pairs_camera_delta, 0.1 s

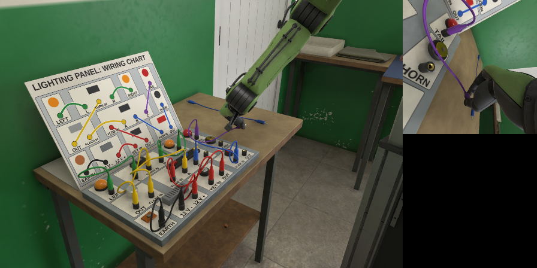R 130 -30 1054, 48 50 72, -61 -40 68, 0, tips 15 36 124, 16 57 125, 6 45 63, -10 43 56. Camera 1332, 1 -88 -47

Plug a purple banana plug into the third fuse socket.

position x=+0 y=-3 z=-1 rotation rx=+0.4 ry=+0.1 rz=-0.4 grip=+1 thumb thumb_x=+5 thumb_y=+26 thumb_z=-12 index index_x=+5 index_y=-26 index_z=-13 middle middle_x=+0 middle_y=-1 middle_z=+1 ring ring_x=+0 ring_y=+0 ring_z=+0
